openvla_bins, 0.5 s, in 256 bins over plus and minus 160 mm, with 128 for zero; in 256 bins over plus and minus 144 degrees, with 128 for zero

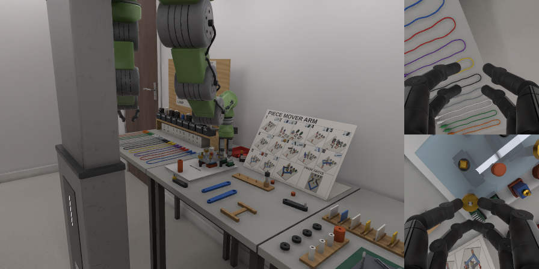R 106 96 1281, -1 97 25, -2 -26 97, 18, tips 18 -19 146, 18 16 146, -18 5 145, -18 -4 146. L -377 -82 1415, -2 97 25, -98 3 -21, 30, tips 18 23 147, 18 -23 147, -18 -23 146, -18 23 147. Base. Camera 480, 2 -97 -25

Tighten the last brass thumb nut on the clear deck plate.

128 129 125 128 138 131 7 128 128 128 127 128 128 128 128 128 128 128 128 128 128 128 128 128 128 60 128 128 128 128 128 128 128 128 128 128 128 128 128 128 128
